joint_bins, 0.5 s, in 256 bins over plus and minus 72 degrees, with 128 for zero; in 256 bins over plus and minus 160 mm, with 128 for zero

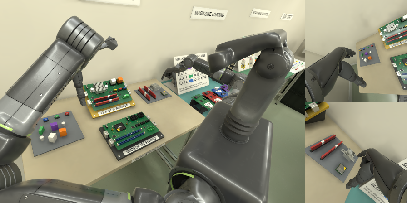R joints 45 87 -39 91 81 -56 12, 464 -556 106, 0 0 -100, 99 -12 0, 71, tips 15 -12 123, 15 104 124, 6 44 74, -10 40 66, -21 39 60. L joints 102 36 -57 108 72 -110 62, 462 141 323, 0 0 -100, -100 0 0, 96, tips 15 12 123, 21 -106 124, 4 -106 125, -13 -107 122, -28 -104 102. Torso joints 272. Camera 53 357 638, 39 -71 -59, -80 -58 16

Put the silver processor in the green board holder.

125 128 126 128 128 133 128 105 128 144 124 129 109 114 128 128 128 128 128 128 128 128 128 128 128 128 128 128 128 128 255 128 128 128 128 128 128 128 128 128 128 128 128 128 128 128 128
